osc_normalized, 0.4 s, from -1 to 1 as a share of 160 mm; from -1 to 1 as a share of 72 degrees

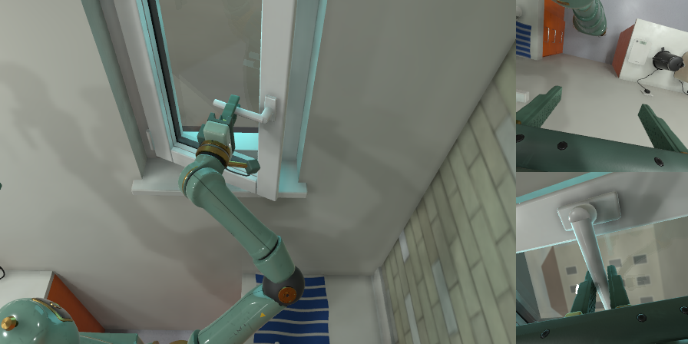R 487 -358 1947, 95 -27 12, 12 -3 -99, 17. L 354 241 1808, 0 0 -100, 0 100 0, 110. Camera -194 -405 2605, 60 -1 -80, 1 -100 2

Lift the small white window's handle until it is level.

[0.280, -0.138, 0.003, 0.029, 0.040, 0.082, 1.00, -0.002, -0.002, -0.001, 0.000, 0.000, 0.000, -1.00]
